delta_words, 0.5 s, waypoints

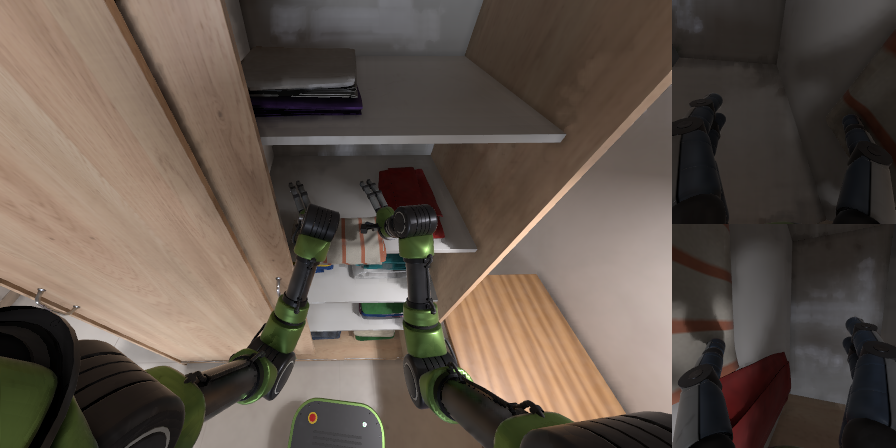R 100 528 541, -38 26 89, -11 -96 24, 126, tips 0 -77 145, 12 74 147, -12 74 146. L -113 528 535, -38 26 89, 11 96 -24, 126, tips 0 76 145, 12 -74 146, -12 -74 146. Base. Head 6 49. Camera 1847, 0 75 66, 100 0 0

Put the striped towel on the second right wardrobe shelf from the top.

R left 2 down 2 away 5 tipaway 0t500497499i500500500m500499500 L left 1 down 2 away 6 tipaway 0t500502500i500500500m500500500 B500500500
